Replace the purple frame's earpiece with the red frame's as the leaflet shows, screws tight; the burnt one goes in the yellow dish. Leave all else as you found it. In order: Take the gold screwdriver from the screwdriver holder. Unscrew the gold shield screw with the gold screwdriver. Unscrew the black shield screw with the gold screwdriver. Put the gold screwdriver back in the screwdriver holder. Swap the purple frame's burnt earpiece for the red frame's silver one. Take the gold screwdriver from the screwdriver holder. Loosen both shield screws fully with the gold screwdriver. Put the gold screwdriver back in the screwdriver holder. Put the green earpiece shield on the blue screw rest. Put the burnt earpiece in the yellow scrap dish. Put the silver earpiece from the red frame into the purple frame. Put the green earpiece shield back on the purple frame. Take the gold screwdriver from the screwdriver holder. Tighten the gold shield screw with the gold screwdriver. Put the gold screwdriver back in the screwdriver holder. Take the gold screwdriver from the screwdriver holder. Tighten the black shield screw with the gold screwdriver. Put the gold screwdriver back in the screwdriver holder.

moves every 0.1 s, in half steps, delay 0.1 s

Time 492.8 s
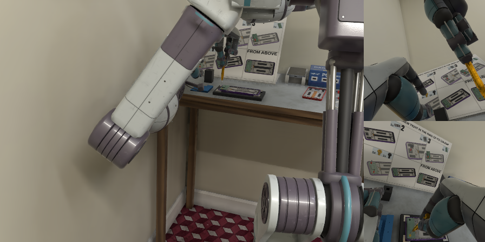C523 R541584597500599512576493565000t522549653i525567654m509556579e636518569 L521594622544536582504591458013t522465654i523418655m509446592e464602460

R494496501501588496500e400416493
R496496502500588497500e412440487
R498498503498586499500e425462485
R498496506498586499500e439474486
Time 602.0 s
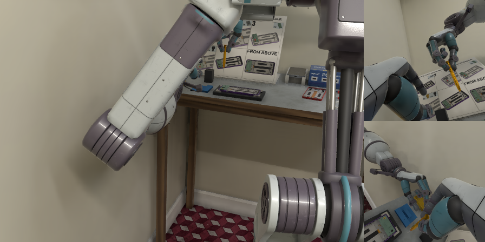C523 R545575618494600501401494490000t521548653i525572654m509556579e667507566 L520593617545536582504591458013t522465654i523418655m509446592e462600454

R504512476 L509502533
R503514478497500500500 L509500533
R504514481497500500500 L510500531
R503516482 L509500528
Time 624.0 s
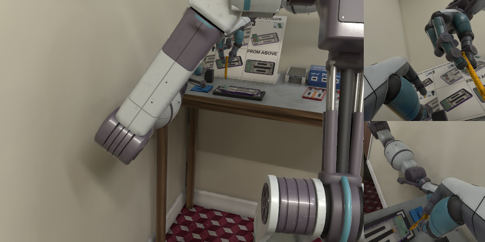C523 R545584609495600502405496470000t522548653i525571654m509556578e667508566 L524594630545536582504591458013t522465654i523418655m509446592e466604468

R500504500500472500500
R500504500498470499500
R500504500498470499500
R500504500500470500500
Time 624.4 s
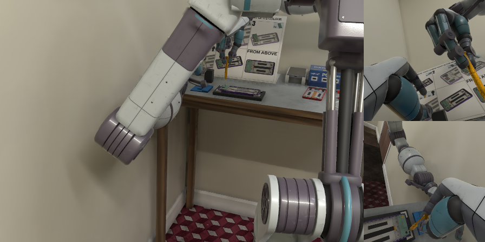C523 R545584609495600501412496453000t522548653i525571654m509556578e663511566 L524594630544536582504591458013t522465654i523418655m509446592e466604468

R500504500500468500500
R500504500500468497500
R499504502500470497500
R499504502501470498500
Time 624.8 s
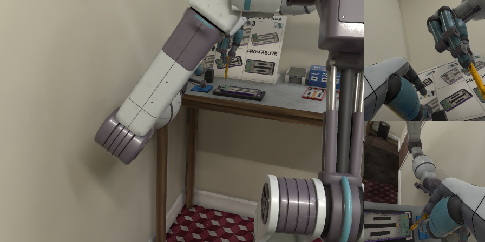C523 R545584609495600500425496434000t522548653i525571654m509556578e656514568 L524594630544536582504591458013t522465654i523418655m509446592e466604468

R499504502500468500500
R498504499500468500500
R498504499500470497500
R500504500500470497500e457512502
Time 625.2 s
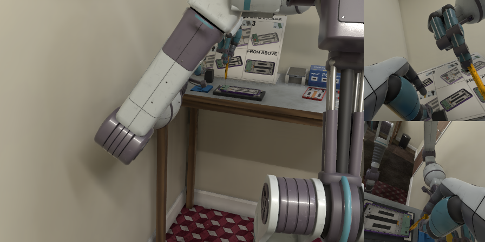C523 R545584608494600499442496419000t522548653i525571654m509556578e649515569 L524594630544536582504591458013t522465654i523418655m509446592e466604468

R499504502501468498500e458524500
R500504500501468498500
R500504500500470497500
R500504500500470497500
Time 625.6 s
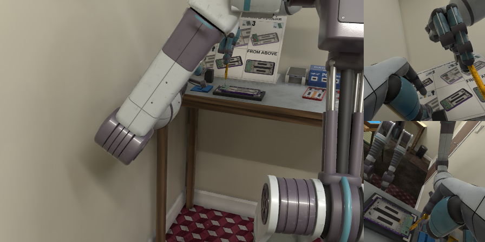C523 R545584608495600497464496407000t523548653i525571654m509556578e638518569 L524594630544536582504591458013t522465654i523418655m509446592e466604468

R500504500501468498500
R500504500501468498500
R500504500500468500500
R499504502501470498500
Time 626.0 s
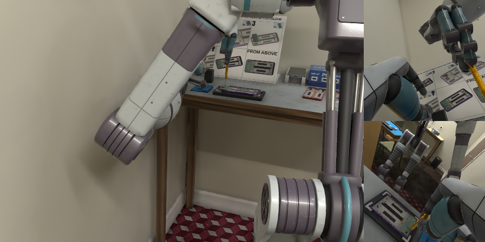C523 R545584608495600497484496401000t523548653i525571654m509556578e632517569 L524594630544536582504591458013t522465654i523418655m509446592e466604468

R499504502501470498500
R500504500501468498500
R500504500501468498500t501516494
R500504500501470498500
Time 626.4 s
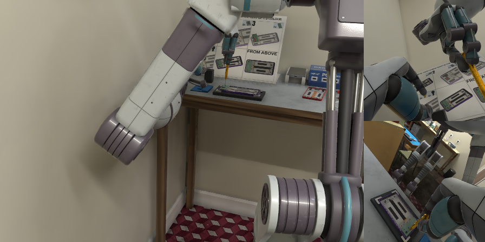C523 R545584608496600496507496400000t523548653i525571654m509556578e625516568 L524594630544536582504591458013t522465654i523418655m509446592e466604468

R500504500500470497500
R502504501501468498500
R497504500500468500500
R500504500500468500500
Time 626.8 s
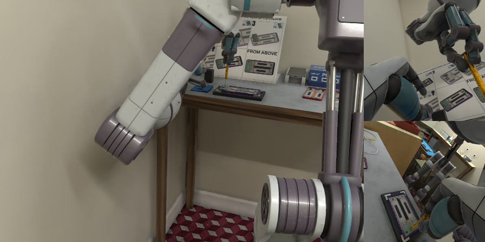C523 R545584608497600495530496405000t522548653i525571654m509556578e619515568 L524594630544536582504591458013t522465654i523418655m509446592e466604468

R500504500501468498500
R500504500501470498500
R500504500501470498500
R500504500501468498500e482482497
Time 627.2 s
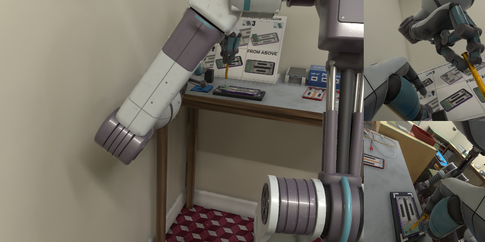C523 R545584608498600495551496414000t522548653i525571654m509556578e614513567 L524594630545536582504591458013t522465654i523418655m509446592e466604468

R500504500501468498500
R497504500500470500500e485478497
R499504502500470500500
R500504500500468500500
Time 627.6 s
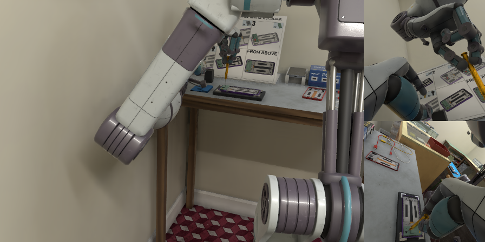C523 R545584608500600494569496428000t522548653i525571654m509556578e611509567 L524594630545536582504591458013t522465654i523418655m509446592e466604468

R500504500500468500500
R500504500503470500500
R500504500503468500500t503515495
R500504500500468500500
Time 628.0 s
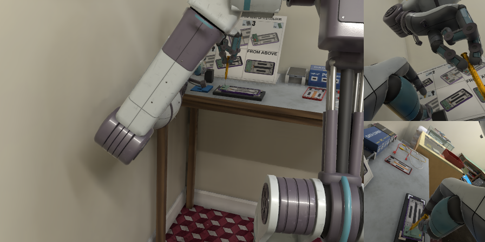C523 R545584608501600495584497445000t522548653i525571654m509556578e610506567 L524594630545536582504591458013t522465654i523418655m509446592e466604468

R500504500500472500500
R500504500500476500500e504498501
R502504501500480500500
R502504501500486500500e506504502
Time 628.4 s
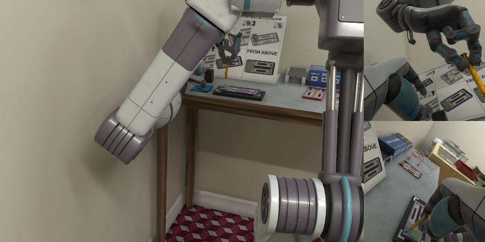C523 R545584608502600495594496465000t522548653i525571654m509556578e611504567 L524593630545536582504591458013t522465654i523418655m509446592e466603468

R502504501500492500500
hold
hold
hold
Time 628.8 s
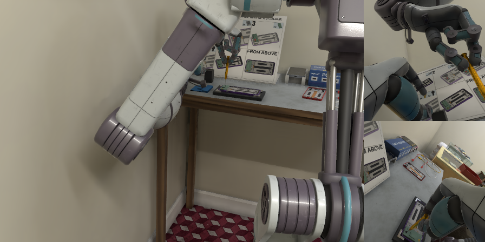C523 R545584608502600495595496468000t522548653i525571654m509556578e612504567 L524594630545536582504591458013t522465654i523418655m509446592e466604468

R499504502500496500500
R499504502500490500500
R500504500500482500500e509506501
R502506501500476500500
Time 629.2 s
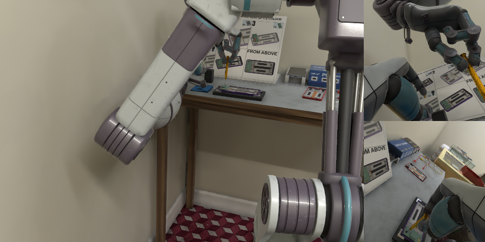C523 R545584608502600495596496473000t522548653i525571654m509556578e612504567 L524594630545536582504591458013t522465654i523418655m509446592e466604468

R502506501502472501500e515508503
R500504500502470501500e518510503
R500506500500468500500e518512503
R502506501500468500500e519510504
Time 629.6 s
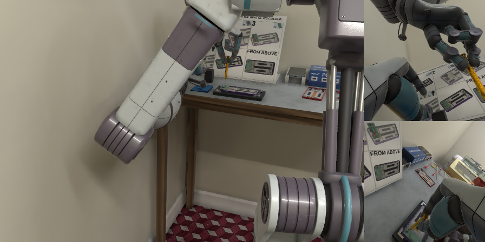C523 R545584608503600496600497494000t522548653i525571654m509556578e615505567 L524593630545536582504591458013t522465654i523418655m509446592e466603468

R500506500500468500500
R500506500500468500500e521508505
R500506500502468501500t504515494e524516504
R500506500502468501500
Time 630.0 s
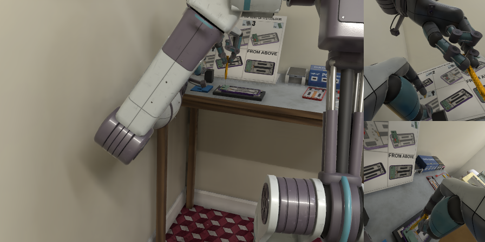C523 R545584608504600496598497518000t522548653i525570654m509556578e619506568 L524594630545536582504591458013t522465654i523418655m509446592e466604468

R502504501500468500500e525508503
R500504500500468500500e528522502
R500504500500468500500
R502504501502468501500
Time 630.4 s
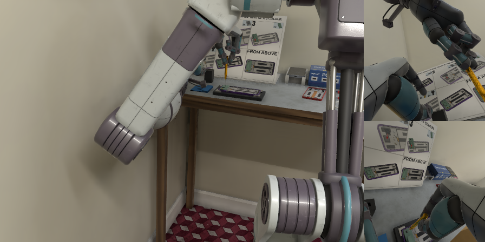C523 R546584608505600498591497540000t523548652i525570654m509556578e624508569 L524593630545536582504591458013t522465654i523418655m509446592e466604468

R502502501502470501500e529506503
R500498500500470500500e533522501
R500500500500468500500
R500498500500468500500e533510501
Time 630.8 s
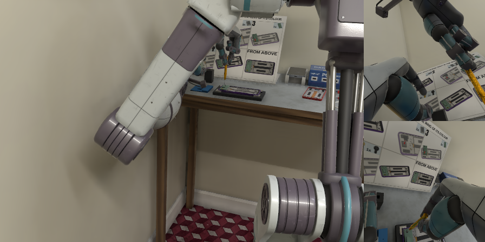C523 R546584608505600499579497561000t523548652i525570654m509556578e630510569 L524594630545536582504591458013t522465654i523418655m509446592e466604468

R503500500500470500500e537522499
R500502500499470502500
R500500503500468503500e537512499
R501504498502468501500e538528497
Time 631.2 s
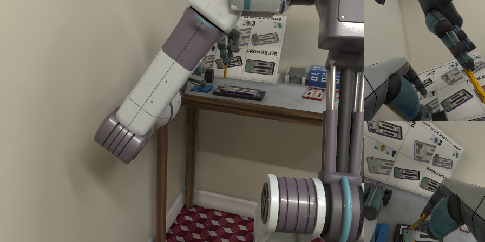C523 R546584608505600500563497577000t523548652i525570654m509556578e636511569 L524593630545536582504591458013t522465654i523418655m509446592e466603468

R503502500502470501500t503513496i502487495
R500498500500470500500t503515495i502485494
R502502501499468502500
R500500500499468502500t502514495i502487495
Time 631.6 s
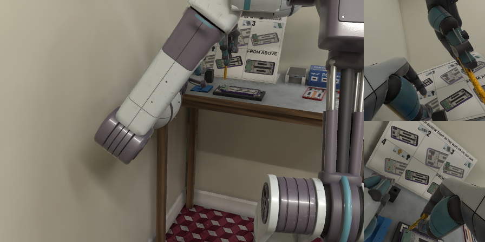C523 R546584608505600501543496590000t523548652i525570654m509556578e643513569 L524594630545536582504591458013t522465654i523418655m509446592e466603468

R502500501499470502500t502512496i502489496
R502498501502468501500t502514496i502487496e537496496
R502498501502468501500t503516495i503485495
R500500500499470502500
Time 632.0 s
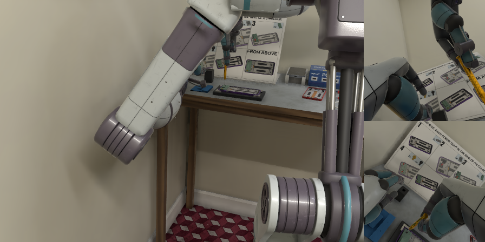C523 R546584609505600503520496598000t523548653i524570654m509556578e650511569 L524594630545536582504591458013t522465654i523418655m509446592e466603468

R500500500499470502500i503484494
R502500501499468502500
R502500501499468502500
R502500501500470503500
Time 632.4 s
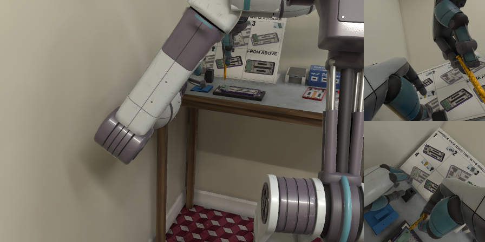C523 R546584609504600503497497600000t523549653i526570654m509556578e657509568 L524594630545536582504591458013t522465654i523418655m509446592e466603468

R500500500500470503500
R503500500500468500500
R500500500499468502500
R500500500499470502500
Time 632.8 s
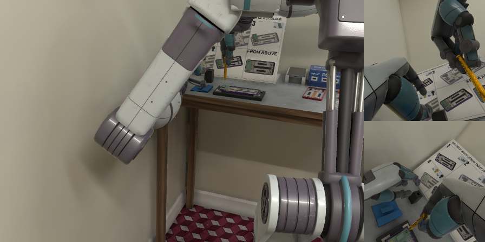C523 R546584609503600504474497596000t523549653i526570654m509556578e664508566 L524594630545536582504591458013t522465654i523418655m509446592e466603468

R502500501499470502500
R500500500499468502500t502513496i501486495
R502500501499468502500t502515495i501485494
R500500503499470502500t502516494i502484494
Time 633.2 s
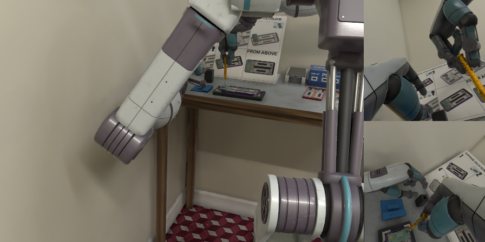C523 R546584609502600505452497588000t523548653i525570654m509556578e670506565 L524594630545536582504591458013t522465654i523418655m509446592e466603468

R500500503499472502500
R500500500499474502500
R502500501500480500500
R502500501502486501500
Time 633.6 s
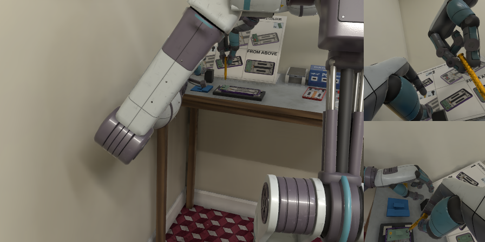C523 R546584609501600505435497576000t523549653i524570654m509556578e673505564 L524594630545536582504591458013t522465654i523418655m509446592e466603468

Rt502510497i502489497
R500502500499498502500t502505498i501494498
hold
Rt501506498
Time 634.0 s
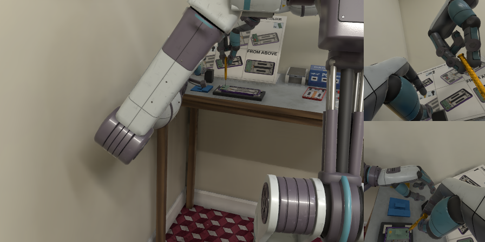C523 R546584609500600505432496573000t523548653i525570654m509556578e675505564 L524594630545536582504591458013t522465654i523418655m509446592e466603468

hold
hold
R500498500
R500494500
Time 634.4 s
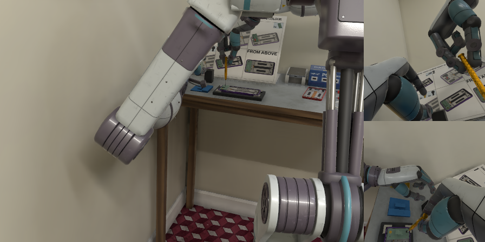C523 R546584609500600505432496573000t523547653i525570654m509556578e675505564 L524594630545536582504591458013t522465654i523418655m509446592e466603468

R500494500
R500494500
R500496500
R500496500
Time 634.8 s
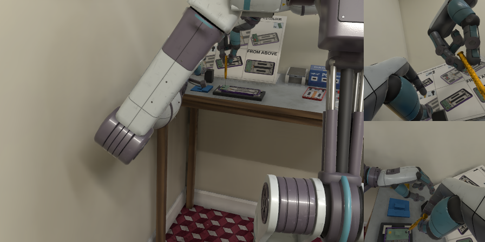C523 R546583609500600505432496573000t523547653i525570654m509556578e675504563 L524594630545536582504591458013t522465654i523418655m509446592e466604468

hold
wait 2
R500498500
R500494500500502500500
R500494500500508500500
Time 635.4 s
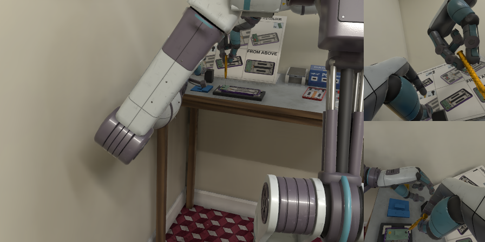C523 R546583609500600505432496573000t523547653i525570654m509556578e675504563 L524594630545536582504591458013t522465654i523418655m509446592e466603468

R499498502500518500500
R497500500500530500500
R498500499500540500500t501508498i501493498
R498500499501550498500t501510497i501491497
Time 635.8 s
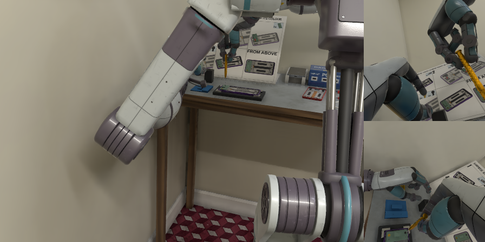C523 R546582609500600504442496581000t523547653i525570654m509556578e673505564 L524594630545536582504591458013t522465654i523418655m509446592e466603468

R498500499500560497500t501512496i502489496
R498498499500574497500t501513496i502487496
R498498499501582498500t502515495i503486495
R497500498501586498500t502516494i503484494
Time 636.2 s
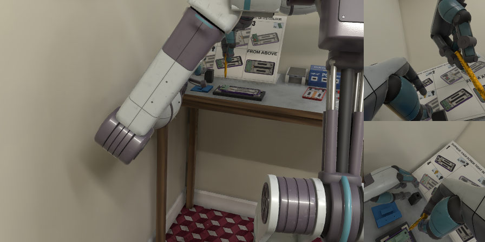C523 R546582609502600503483497598000t522548653i525570654m509556578e664507567 L524594630544536582504591458013t522465654i523418655m509446592e466604468

R497500498501586496500
R497500498501586496500t501514495
R497500498501586496500
R497502498501586496500t499497502i499503502m499499515
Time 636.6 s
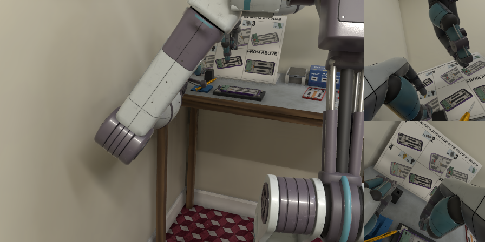C523 R546582609503600501545498589000t522552651i526566653m509556578e646512569 L524594630544536582504591458013t522465654i523418655m509446592e466604468

R497500498500586497500t499499502i499501502e411502499
R497500498498586496500m500500511e411454499
R497498500498586496500t500501500i500496500e413430498
R497498500500586497500t501509497i501491497m500500499e421440494
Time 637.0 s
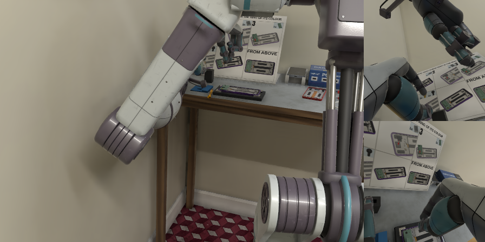C523 R546582608503600498589498545000t521550654i525568655m508554593e628512569 L524594630544536582504591458013t522465654i523418655m509446592e466603468

R497498500500586497500t502516494i503484494m500499496e431458491
R499496502498586499500t502521492i503481492e442472489
R500500500498586499500m500500496e457492492
R499498502498586499500t503519493m500500496e470504494
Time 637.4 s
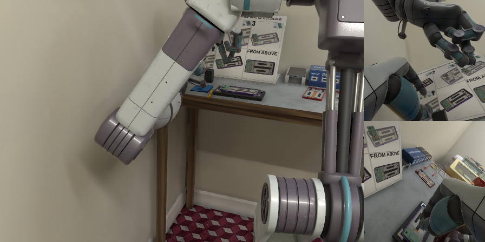C523 R545582608502600496597497475000t520552653i525566655m509554589e612502567 L524593630544536582504591458013t522465654i523418655m509446592e466603468

R497502500497586500500m500500496
R498496503499586502500m500500496
R500500503499586502500m500500496e524542504
R502500501497588500500m500500496
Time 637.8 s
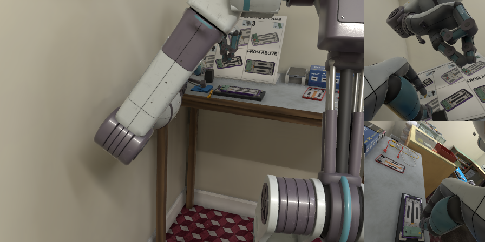C523 R545582608500600496569497427000t520552653i525566655m509554585e611506567 L524594630545536582504591458013t522465654i523418655m509446592e466604468

R502502501497588500500m500500496
R500500503499586502500m500501497
R502500501499586502500
R502500501499586504500m500502499
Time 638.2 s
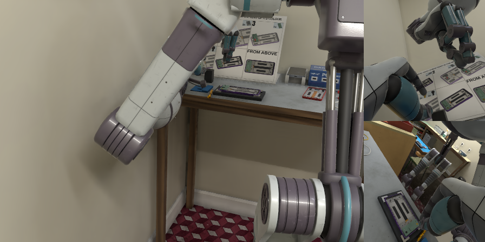C523 R545582609498600496512497401000t520552653i525566655m509554580e621513568 L524594630545536582504591458013t522465654i523418655m509446592e466604468

R502500501499586504500
R502498501499588504500
R500498500499588504500
R500498500499588504500
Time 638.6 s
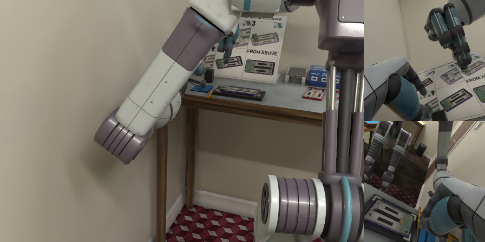C523 R545582609497600499450498413000t520552653i525566655m509556579e643515569 L524594630545536582504591458013t522465654i523418655m509446592e466604468

R502498501499586504500
R503496500499578504500
R503498500501568506500e571460486
R500498500502556504500
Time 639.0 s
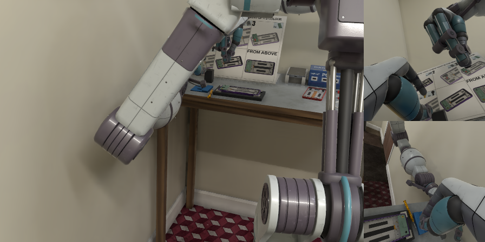C523 R545582609497600501409498459000t520552653i525566655m509556579e663512566 L524594630545536582504591458013t522465654i523418655m509446592e466604468

R500498500502546504500
R500500500500534503500
R502498501500524503500
R502502501500510503500
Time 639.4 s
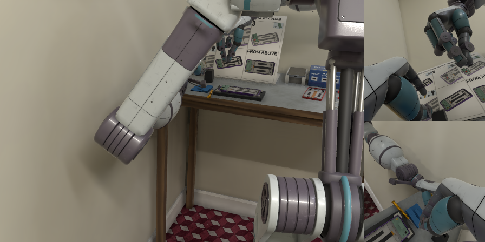C523 R545582609497600503400497495000t520552653i525566655m509556579e671501565 L524594630545536582504591458013t522465654i523418655m509446592e466603468

R500504500502498501500
R500506500500492500500
R500504500500490500500
R500504500500490500500
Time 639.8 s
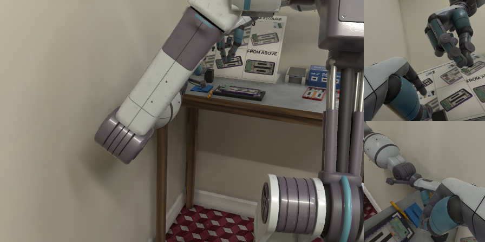C523 R545582609496600503400496495000t520552653i525566655m509556579e671502565 L524594630545536582504591458013t522465654i523418655m509446592e466603468

R499500502500492500500
hold
R500500500500498500500
hold
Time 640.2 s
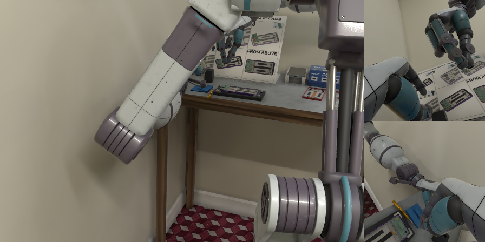C523 R545583609496600503401496489000t520552653i525566655m509556579e670504565 L524594630545536582504591458013t522465654i523418655m509446592e466603468

hold
R500500500500492500500 L495502489
R500500500500484500500 L489502478
R498500499500478500500 L486504468
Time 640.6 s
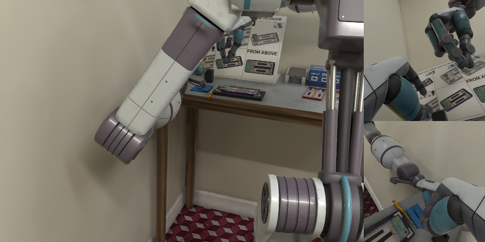C523 R545583609496600503401496485000t520552653i525566655m509556579e670507565 L523594629544536582504591458013t522465654i523418655m509446592e465603465

R498498499500478500500 L485502465
R498502499498476499500 L482504463
R502500501498476499500 L481504460
R502500501500474500500 L481506457
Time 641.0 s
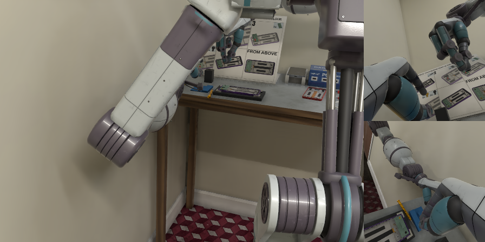C523 R545583609495600502405496470000t520552653i525566655m509556579e667510565 L520594622544536582504591458013t522465654i523418655m509446592e463601460

R500500500500472500500 L479506453
R498502499500472497500 L480506452
R496502499500472497500 L479506453
R495502497500470497500 L479504453
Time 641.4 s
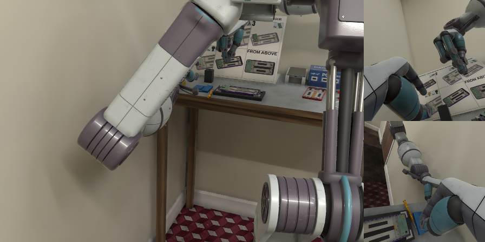C523 R545583609495600501413496451000t520552653i525566655m509556579e662513566 L516596612544536582503591458013t522465654i523418655m509446592e460598449

R496504495498470499500 L479504449
R496504495500468500500 L477506450
R496506495501468498500 L477506450
R493504493500468497500 L477504452
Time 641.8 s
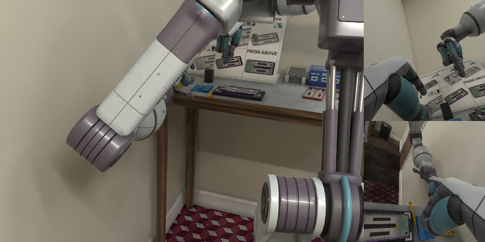C523 R545584608495600500426496433000t520552653i525566655m509556579e654516568 L511597601544536582504591458013t522465654i523418655m509446592e457593438

R491506491500466497500 L477504452
R491506491501466498500 L477504452
R491506491501466498500 L478504451
R492506490500464497500 L479504453
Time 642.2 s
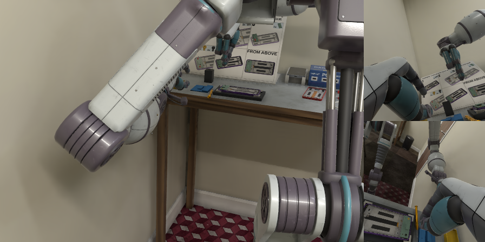C523 R543585606496600499445497416000t520552653i525566655m509556579e645517569 L506598591544536582504591458013t522465654i523418655m509446592e455587428

R491508489500464497500 L480506455
R489510488501464498500 L480506455
R489510488501464498500 L483506459
R489510488502464497500 L483502461
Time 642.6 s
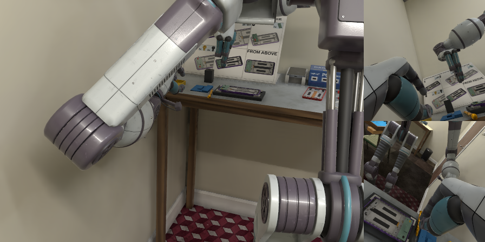C523 R541586604496600498469497405000t520552653i525566655m509556579e635517569 L501599580544536582503591458013t522465654i523418655m509446592e453580419

R489510488502464497500 L485502465
R489510485501464498500 L487502466
R490510486501464498500 L486504471
R490510486501464498500 L493502483
